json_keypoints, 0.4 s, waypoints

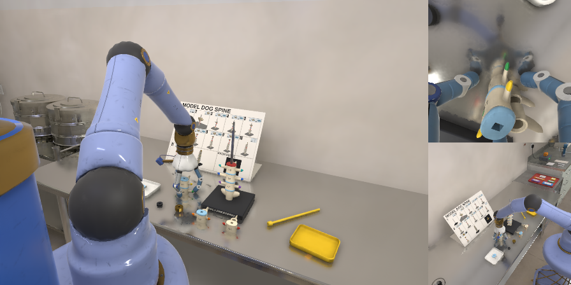R 566 -14 18, 0 0 -100, 95 -31 0, 58, tips 0 -37 147, 32 19 147, -31 19 147. Base. Camera -270 -190 525, 93 8 -35, 10 -99 4
{"arm": {"points": [566.6, -13.9, 138.3, 529.6, -1.4, 18.4, 603.4, -25.9, 18.3], "thumb": [0.0, -37.1, 146.9], "index": [31.8, 19.0, 146.8], "middle": [-31.3, 19.0, 146.7]}, "base": [0.0, 0.0, 0.000]}

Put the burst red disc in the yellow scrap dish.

{"arm": {"points": [513.6, -28.9, 282.2, 493.2, -21.9, 157.8, 566.3, -46.4, 168.9], "thumb": [0.0, -37.6, 146.6], "index": [31.8, 18.9, 146.9], "middle": [-31.8, 19.5, 146.6]}}
